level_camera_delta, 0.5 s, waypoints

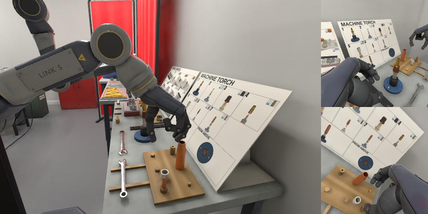R 19 190 341, -1 100 1, 97 0 23, 45, tips 15 17 125, 24 77 126, 6 77 126, -10 40 66, -22 39 59. L -120 177 706, 3 75 -67, -96 20 18, 25, tips 15 -27 124, 23 -67 126, 6 -67 126, -10 -40 66, -21 -40 59. Base. Camera 328, 1 32 95, 100 -4 0

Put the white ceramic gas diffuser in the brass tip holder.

R504542495500557500498t500500500i500500500m500500500r500500500l500500500 L500500500t500501500r500500500l500500500 B500500500
